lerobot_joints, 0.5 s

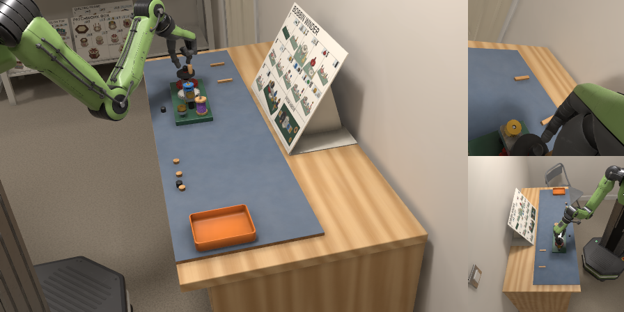R joints 27 9 108 -98 13, 578 -223 121, 1 0 -100, 97 -25 1, 11, tips 15 28 124, 16 66 125, 6 43 73, -10 40 66. Torso joints 700. Base. Camera -621 -1206 780, 69 47 -55, 53 -85 -6
{"j1.pos": 27.0, "j2.pos": 8.6, "j3.pos": 107.7, "j4.pos": -98.4, "j5.pos": 12.8, "grip.pos": 12, "thumb_x.pos": 15.4, "thumb_y.pos": 28.0, "thumb_z.pos": 124.2, "index_x.pos": 15.7, "index_y.pos": 65.6, "index_z.pos": 125.5, "middle_x.pos": 6.0, "middle_y.pos": 43.4, "middle_z.pos": 73.2, "ring_x.pos": -10.2, "ring_y.pos": 40.3, "ring_z.pos": 65.9, "t1.pos": 700.3, "forward.pos": 0.0, "left.pos": 0.0, "turn_left.pos": 0.0}

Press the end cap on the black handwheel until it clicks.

{"j1.pos": 25.5, "j2.pos": 8.6, "j3.pos": 110.5, "j4.pos": -99.9, "j5.pos": 13.0, "grip.pos": 12, "thumb_x.pos": 15.2, "thumb_y.pos": 27.9, "thumb_z.pos": 124.2, "index_x.pos": 14.7, "index_y.pos": 65.6, "index_z.pos": 125.5, "middle_x.pos": 6.5, "middle_y.pos": 43.5, "middle_z.pos": 74.6, "ring_x.pos": -10.3, "ring_y.pos": 40.8, "ring_z.pos": 65.5, "t1.pos": 700.3, "forward.pos": 0.0, "left.pos": 0.0, "turn_left.pos": 0.0}
